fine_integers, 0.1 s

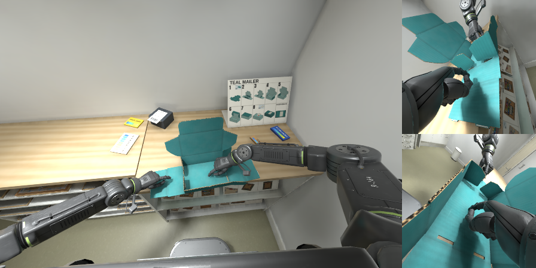R 434 -113 868, 0 3 -100, 4 100 3, 0, tips 28 65 79, 24 92 102, 4 33 54, -9 32 49, -18 31 46. L 389 179 877, 17 -20 -96, -61 75 -27, 0, tips 27 -66 80, 25 -92 102, 5 -34 54, -8 -31 50, -18 -31 46. Base. Head -3 48. Camera 130 -4 1511, 67 -4 -74, -5 -100 0
43401,-11293,86762,-570,-31400,-465,0,2752,6536,7942,2411,9227,10246,439,3344,5423,-862,3163,4922,-1805,3149,4583,38899,17940,87723,-10105,28468,-3810,0,2726,-6550,7954,2464,-9246,10162,483,-3395,5365,-842,-3135,4963,-1812,-3102,4610,0,0,0,-519,8373

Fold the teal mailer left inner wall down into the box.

43392,-11542,85991,-550,-31416,30,0,2762,6570,7943,2243,8359,10517,436,3345,5414,-861,3248,4912,-1784,3132,4642,35848,18985,87854,-12055,26986,-4813,0,2724,-6516,7951,2467,-9243,10165,480,-3397,5356,-853,-3141,4958,-1795,-3096,4626,13,-15,3,-547,8372
